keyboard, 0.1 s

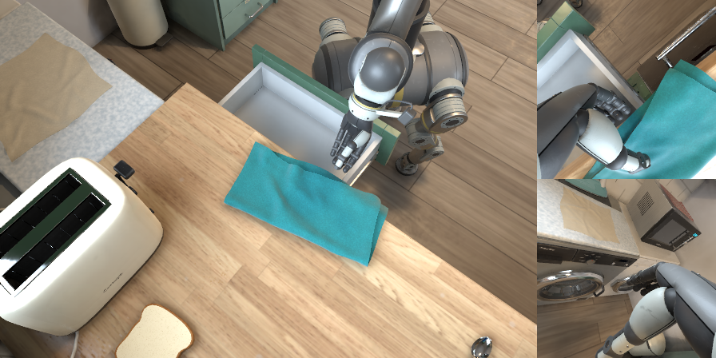R -158 581 932, -1 100 0, -100 -1 -9, 81, tips 13 -10 103, 18 89 104, 3 89 105, -11 90 102, -24 88 86. L 118 739 382, -53 48 -70, -30 -87 -38, 56, tips 12 -5 105, 18 -74 105, 3 -74 105, -10 -75 102, -23 -75 92. Camera 1696, -3 90 43, 100 4 0

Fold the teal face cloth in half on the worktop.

L> a3 f1 s3
